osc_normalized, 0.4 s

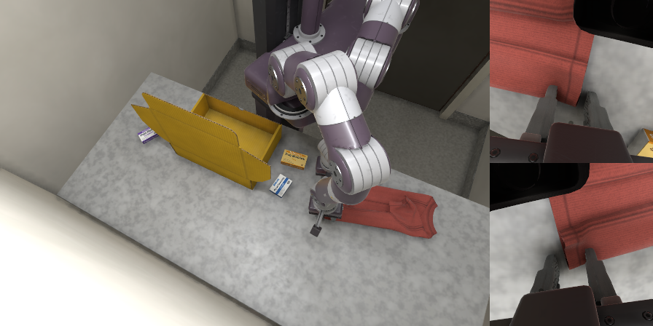R 304 -259 16, 13 8 -99, 82 56 15, 35. L 231 -151 16, 12 8 -99, -82 -56 -15, 36. Base. Camera 379 -567 1047, -35 22 -91, 67 74 -8

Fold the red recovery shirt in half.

[0.000, 0.000, 0.000, 0.010, -0.006, 0.000, 0.34, -0.002, 0.001, -0.005, -0.006, -0.008, -0.001, 0.35, 0.000, 0.000, 0.000]
